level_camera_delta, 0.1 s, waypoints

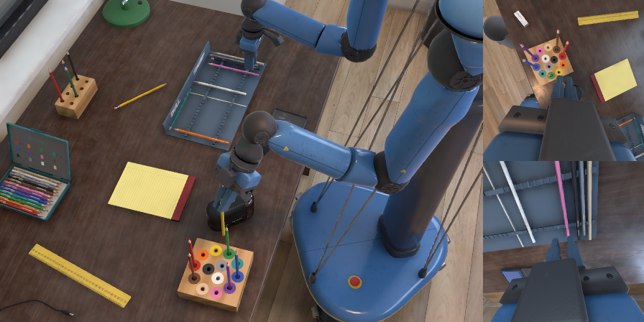R 0 1285 1285, -5 100 -2, 31 3 95, 17. L -71 1129 674, -40 86 -31, -65 -3 76, 6. Base. Camera 1357, -2 82 58, 100 2 0

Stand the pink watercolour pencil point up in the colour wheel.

R503503508503503498500 L506504501498500498494 B501500501
